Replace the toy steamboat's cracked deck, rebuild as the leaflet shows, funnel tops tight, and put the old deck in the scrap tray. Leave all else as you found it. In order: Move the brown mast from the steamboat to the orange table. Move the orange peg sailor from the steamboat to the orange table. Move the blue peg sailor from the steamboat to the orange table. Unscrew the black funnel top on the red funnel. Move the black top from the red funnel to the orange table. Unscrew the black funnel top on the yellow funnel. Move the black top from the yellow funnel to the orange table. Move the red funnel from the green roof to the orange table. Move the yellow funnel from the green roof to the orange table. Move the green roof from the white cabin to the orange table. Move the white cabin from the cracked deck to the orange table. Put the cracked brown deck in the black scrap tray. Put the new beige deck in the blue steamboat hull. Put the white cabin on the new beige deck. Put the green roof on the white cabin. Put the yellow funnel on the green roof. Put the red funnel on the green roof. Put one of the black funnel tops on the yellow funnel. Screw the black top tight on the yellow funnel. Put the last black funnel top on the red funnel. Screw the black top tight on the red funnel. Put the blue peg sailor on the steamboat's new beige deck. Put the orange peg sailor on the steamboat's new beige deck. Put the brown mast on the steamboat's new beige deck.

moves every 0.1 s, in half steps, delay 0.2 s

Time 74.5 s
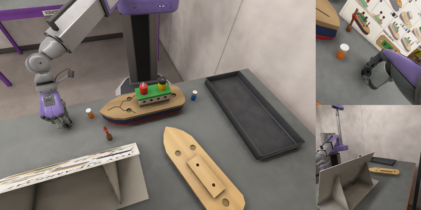C552 R411642337500600499530499405022t515528622i524564623m505566623r493529564l483531557e410585384

Rt500499500i500501500m500501500r500500499
Rt500497500i500503500m500503500
R502498502t501493500i500509500m500508500r500500503l500500503
Rt501492500i499510500m501509500l500500505
Rt501494500i499507500m501505500r499502509l499501510
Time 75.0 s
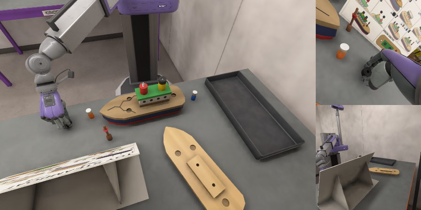C552 R411642337500600499530499405027t514526622i525567623m505569623r493529565l483531557e410586384

Rt500498500l499501506
Rr499501504
R500488502r499501503l500501502
R500470502r500501504l500501505
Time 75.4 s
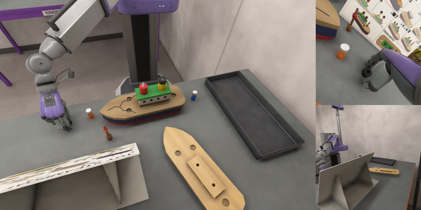C552 R411642337500600499530500405041t515519622i524575623m506576623r492530573l482532565e410585384

R512446504498508500500r500501503l500501502
R531426509498520500500r500501502l500501502
R556418515500534500500r500500501l500500502
R578420521500548500500
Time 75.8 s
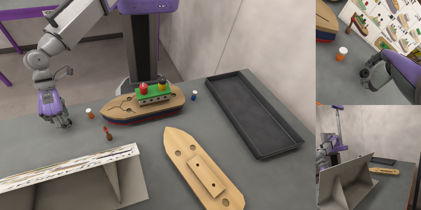C552 R412635337500600499527499404041t515519622i524575623m506576623r492531577l482532568e414578386

R592428523500558500500
R597432526500562500500
R601440526500562500500
R603444527500564500500
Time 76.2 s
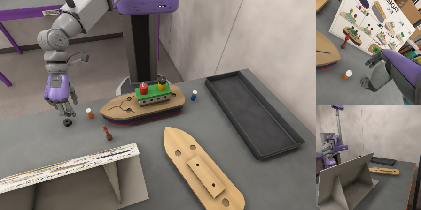C552 R428620341500600499493499400041t515519622i524575623m506576623r491531578l482532570e438565394

R607446525500566500500
R607448525500568500500
R605450527502568500500
R605452527502570498500
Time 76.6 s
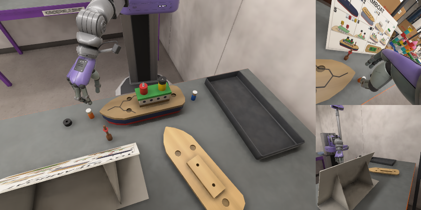C552 R449608346500600499451499413041t515519622i524575623m506576623r491531578l482532570e465556398

R607454525502570498500
R609456526502570500500
R611458528502570500500
R611462528502570498500
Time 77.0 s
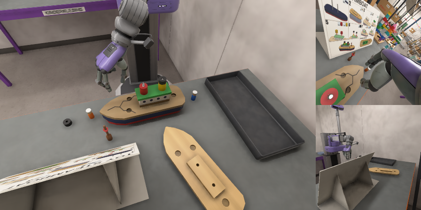C552 R470599351500600499416499445041t515519622i524575623m506576623r491531578l482532570e491548394

R613472528502570498500
R615482529502572498500
R599502524505570497500
R570526517505562497500
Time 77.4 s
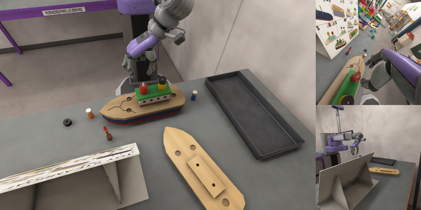C552 R492592356499600498400499490041t515519622i524575623m506576623r491531578l482532570e515543387

R537538510505550497500
R515530505502538498500
R504514503502526498500
hold
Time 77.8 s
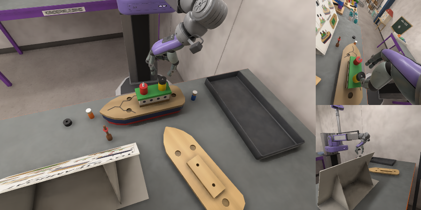C552 R505597359499600498405500530041t515519622i524575623m506576623r491531578l482532570e524547378

R498500502
hold
hold
hold
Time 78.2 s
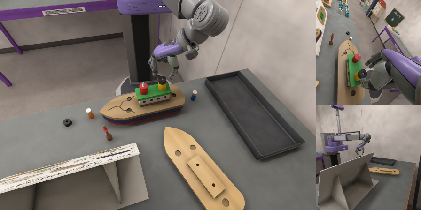C552 R505598359499600499407500538041t515519622i524575623m506576623r491531578l482532570e524548376

R496510499500510498500
R496522499502516498500
R496528501502514498500
R498524502t500502500i500497500m500498500
R498514502t500505500i500494500m500495500
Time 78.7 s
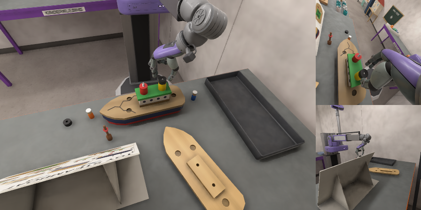C552 R505601359500600500410500544041t515519622i524575623m506576623r491531578l482532570e523551374

R498506502i500494500m500495500
Rt500504500i500494500m500495500
Rt500504500i500494500m500495500
Rt500504500i500494500m500495500
